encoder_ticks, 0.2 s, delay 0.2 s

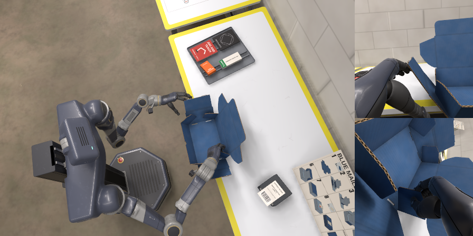R joints 36 67 -69 82 70 -62 -60, 616 -106 864, 54 -11 -84, 9 99 -8, 0, tips 19 60 116, 22 72 124, 3 67 122, -13 81 122, -28 83 109. L joints 75 -5 -49 119 53 -51 -15, 504 215 888, 63 -50 -59, -76 -28 -58, 96, tips 15 12 123, 21 -103 125, 4 -106 125, -12 -107 122, -32 -101 104. Torso joints 466. Base. Camera 468 -375 2353, -1 34 -94, 96 -25 -10
2455,2811,1267,2979,2845,1343,1361,0,19,60,116,22,72,124,3,67,122,-13,81,122,-28,83,109,2902,1996,1487,3398,2652,1462,1874,96,15,12,123,21,-103,125,4,-106,125,-12,-107,122,-32,-101,104,466,0,0,2048

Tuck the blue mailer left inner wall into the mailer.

2450,2792,1276,2945,2882,1381,1221,0,23,81,99,21,56,121,4,60,120,-13,81,122,-28,83,109,2892,2020,1472,3385,2619,1500,1916,96,15,12,124,21,-107,124,4,-107,125,-12,-107,122,-32,-102,104,465,0,0,2048
